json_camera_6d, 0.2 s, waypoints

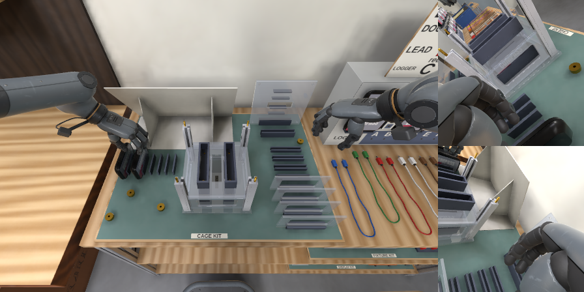R 288 -23 521, 0 62 79, -65 -60 47, 50, tips 17 14 124, 27 80 124, 6 81 125, -16 80 121. L -290 9 673, 0 62 78, -100 -5 4, 33, tips 16 -22 124, 26 -72 125, 6 -71 125, -15 -72 121. Base. Head -1 52. Camera 656, 0 -62 -78
{"right": {"position": [0.288, -0.023, 0.521], "rotation": [-0.763, 0.508, -0.399, -0.646, -0.601, 0.470], "gripper": 0.050, "thumb": [0.017, 0.014, 0.124], "index": [0.027, 0.080, 0.124], "middle": [0.006, 0.081, 0.125], "ring": [-0.016, 0.080, 0.121]}, "left": {"position": [-0.290, 0.009, 0.673], "rotation": [-0.068, 0.782, -0.620, -0.998, -0.053, 0.043], "gripper": 0.033, "thumb": [0.016, -0.022, 0.124], "index": [0.026, -0.072, 0.125], "middle": [0.006, -0.071, 0.125], "ring": [-0.015, -0.072, 0.121]}, "base": [0.000, 0.000, 0.000], "head": [-0.011, 0.900]}

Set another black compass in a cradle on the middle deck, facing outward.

{"right": {"position": [0.288, -0.023, 0.521], "rotation": [-0.763, 0.509, -0.399, -0.646, -0.601, 0.470], "gripper": 0.050, "thumb": [0.017, 0.013, 0.124], "index": [0.027, 0.080, 0.124], "middle": [0.006, 0.081, 0.125], "ring": [-0.016, 0.081, 0.121]}, "left": {"position": [-0.290, 0.023, 0.689], "rotation": [-0.077, 0.780, -0.621, -0.997, -0.065, 0.042], "gripper": 0.033, "thumb": [0.016, -0.022, 0.124], "index": [0.026, -0.072, 0.125], "middle": [0.006, -0.072, 0.125], "ring": [-0.015, -0.072, 0.121]}, "base": [0.000, 0.000, 0.000], "head": [-0.011, 0.900]}
